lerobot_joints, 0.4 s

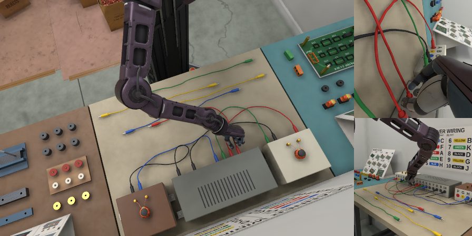R joints 42 53 -86 89 -6 -17 24, 508 -217 40, 55 -27 -79, 44 90 -1, 7, tips 12 25 104, 13 53 105, 5 37 60, -8 34 53, -18 33 48. Torso joints 791. Base. Camera 544 -514 965, -28 23 -93, 72 69 -5
{"j1.pos": 41.9, "j2.pos": 52.6, "j3.pos": -85.9, "j4.pos": 88.9, "j5.pos": -6.2, "j6.pos": -17.4, "j7.pos": 23.9, "grip.pos": 9, "thumb_x.pos": 12.4, "thumb_y.pos": 24.9, "thumb_z.pos": 104.4, "index_x.pos": 12.7, "index_y.pos": 53.2, "index_z.pos": 105.2, "middle_x.pos": 5.3, "middle_y.pos": 36.8, "middle_z.pos": 60.1, "ring_x.pos": -8.4, "ring_y.pos": 34.1, "ring_z.pos": 53.0, "little_x.pos": -18.2, "little_y.pos": 33.4, "little_z.pos": 48.0, "t1.pos": 790.8, "forward.pos": 0.0, "left.pos": 0.0, "turn_left.pos": 0.0}

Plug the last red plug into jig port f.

{"j1.pos": 42.5, "j2.pos": 53.4, "j3.pos": -86.4, "j4.pos": 90.7, "j5.pos": -5.4, "j6.pos": -18.6, "j7.pos": 23.7, "grip.pos": 10, "thumb_x.pos": 12.5, "thumb_y.pos": 24.9, "thumb_z.pos": 104.1, "index_x.pos": 12.5, "index_y.pos": 52.8, "index_z.pos": 105.2, "middle_x.pos": 5.1, "middle_y.pos": 36.8, "middle_z.pos": 62.6, "ring_x.pos": -8.3, "ring_y.pos": 34.0, "ring_z.pos": 55.4, "little_x.pos": -17.7, "little_y.pos": 32.9, "little_z.pos": 49.8, "t1.pos": 790.9, "forward.pos": 0.1, "left.pos": 0.0, "turn_left.pos": 0.0}
